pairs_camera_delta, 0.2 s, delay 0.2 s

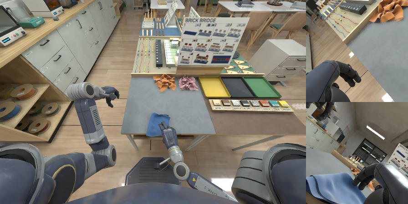R 56 171 626, -17 -11 98, -18 -97 -14, 48, tips 15 15 124, 24 78 125, 6 78 125, -10 40 66, -22 39 60. L -236 -6 621, -1 58 81, -20 80 -57, 55, tips 15 -12 124, 24 -82 125, 6 -82 125, -10 -40 66, -21 -40 59. Base. Head 0 54. Camera 645, 0 -58 -81

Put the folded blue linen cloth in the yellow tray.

R: position x=+2 y=+7 z=+1 grip=-15 thumb thumb_x=+0 thumb_y=+7 thumb_z=+0 index index_x=+0 index_y=-9 index_z=+0 middle middle_x=+0 middle_y=-9 middle_z=+0 ring ring_x=+0 ring_y=+0 ring_z=+0 little little_x=+0 little_y=+0 little_z=+0 | L: position x=+0 y=+0 z=+0 grip=+1 thumb thumb_x=+0 thumb_y=+0 thumb_z=+0 middle middle_x=+0 middle_y=+0 middle_z=+0 ring ring_x=+0 ring_y=+0 ring_z=-1 little little_x=+0 little_y=+0 little_z=+0 | base forward=+0 left=+0 turn_left=+0.0
